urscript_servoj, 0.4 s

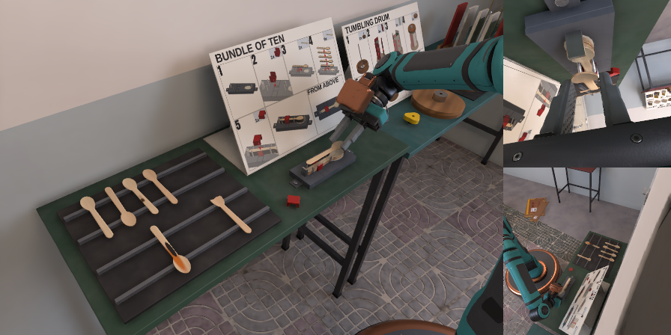R joints 22 5 114 41 94 -133, 585 -49 55, -15 77 -62, -98 -19 0, 26. Camera 42 538 618, 64 -39 -65, -49 -87 4
servoj([0.3777, 0.0848, 1.9896, 0.7237, 1.6430, -2.3138])
rq_move(194)

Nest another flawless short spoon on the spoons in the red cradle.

servoj([0.3766, 0.0863, 1.9942, 0.7240, 1.6376, -2.3168])
rq_move(198)
